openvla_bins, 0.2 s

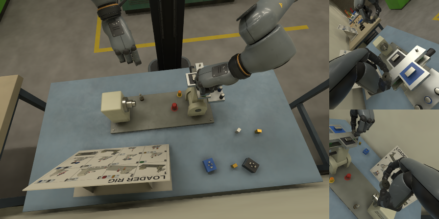R -109 -170 550, 5 40 92, 35 85 -39, 10, tips 17 28 108, 25 63 109, 6 45 64, -14 43 56. L 138 -70 539, 6 40 91, 100 4 -8, 9, tips 16 -29 123, 25 -64 125, 6 -45 63, -13 -42 56. Base. Camera 752, -5 -39 -92

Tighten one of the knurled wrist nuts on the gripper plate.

128 128 128 128 128 128 0 128 128 128 128 128 128 128 128 128 128 128 128 127 128 129 131 156 190 0 128 128 128 128 128 128 128 128 128 128 128 128 128 128 128
